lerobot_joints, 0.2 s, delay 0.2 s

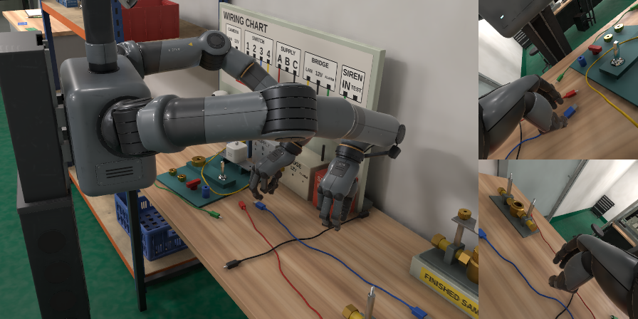R joints 96 64 -110 79 -71 104 -3, 501 -305 127, 2 -4 -100, -87 -49 0, 25, tips 17 26 124, 25 68 125, 6 68 125, -13 40 66. L joints 95 26 -113 68 -34 81 49, 446 -22 56, -1 5 -100, 99 15 0, 25, tips 17 -26 123, 25 -68 125, 6 -67 124, -13 -40 67. Torso joints 593. Base. Camera -59 -1092 747, 33 83 -45, 93 -36 2
{"right_j1.pos": 95.9, "right_j2.pos": 64.4, "right_j3.pos": -110.1, "right_j4.pos": 79.2, "right_j5.pos": -71.3, "right_j6.pos": 103.9, "right_j7.pos": -2.7, "right_grip.pos": 26, "right_thumb_x.pos": 16.5, "right_thumb_y.pos": 25.8, "right_thumb_z.pos": 123.7, "right_index_x.pos": 25.4, "right_index_y.pos": 67.7, "right_index_z.pos": 124.8, "right_middle_x.pos": 5.6, "right_middle_y.pos": 67.7, "right_middle_z.pos": 124.7, "right_ring_x.pos": -13.1, "right_ring_y.pos": 40.0, "right_ring_z.pos": 66.4, "left_j1.pos": 95.3, "left_j2.pos": 25.8, "left_j3.pos": -113.5, "left_j4.pos": 68.4, "left_j5.pos": -34.3, "left_j6.pos": 81.4, "left_j7.pos": 49.5, "left_grip.pos": 26, "left_thumb_x.pos": 16.9, "left_thumb_y.pos": -25.9, "left_thumb_z.pos": 123.4, "left_index_x.pos": 25.4, "left_index_y.pos": -67.7, "left_index_z.pos": 124.8, "left_middle_x.pos": 5.6, "left_middle_y.pos": -67.3, "left_middle_z.pos": 124.4, "left_ring_x.pos": -13.1, "left_ring_y.pos": -40.1, "left_ring_z.pos": 66.7, "t1.pos": 592.7, "forward.pos": 0.0, "left.pos": 0.0, "turn_left.pos": 0.0}

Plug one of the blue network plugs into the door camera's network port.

{"right_j1.pos": 95.9, "right_j2.pos": 64.4, "right_j3.pos": -110.1, "right_j4.pos": 79.1, "right_j5.pos": -71.3, "right_j6.pos": 103.9, "right_j7.pos": -2.7, "right_grip.pos": 27, "right_thumb_x.pos": 16.7, "right_thumb_y.pos": 26.1, "right_thumb_z.pos": 123.8, "right_index_x.pos": 25.2, "right_index_y.pos": 66.9, "right_index_z.pos": 124.8, "right_middle_x.pos": 5.6, "right_middle_y.pos": 66.9, "right_middle_z.pos": 124.7, "right_ring_x.pos": -13.1, "right_ring_y.pos": 40.0, "right_ring_z.pos": 66.5, "left_j1.pos": 92.6, "left_j2.pos": 28.7, "left_j3.pos": -113.7, "left_j4.pos": 72.0, "left_j5.pos": -33.0, "left_j6.pos": 73.7, "left_j7.pos": 56.4, "left_grip.pos": 27, "left_thumb_x.pos": 17.0, "left_thumb_y.pos": -26.0, "left_thumb_z.pos": 123.4, "left_index_x.pos": 25.2, "left_index_y.pos": -67.7, "left_index_z.pos": 124.8, "left_middle_x.pos": 5.6, "left_middle_y.pos": -68.0, "left_middle_z.pos": 124.7, "left_ring_x.pos": -13.1, "left_ring_y.pos": -40.1, "left_ring_z.pos": 66.8, "t1.pos": 592.6, "forward.pos": 0.0, "left.pos": 0.0, "turn_left.pos": 0.0}
